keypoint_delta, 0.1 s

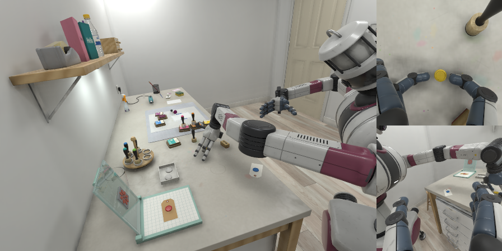R 411 380 839, -49 7 -87, -87 7 50, 126, tips 0 -75 145, 23 74 147, 0 74 147, -23 74 147. L 36 538 811, -34 93 10, 43 6 90, 34, tips 0 27 129, 23 -103 129, 0 -25 131, -23 -103 129. Camera 541, -5 43 90, 99 11 0

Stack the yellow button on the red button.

R500500500 L500501500502499504498499496t500501500i500500500m500499500r500499500
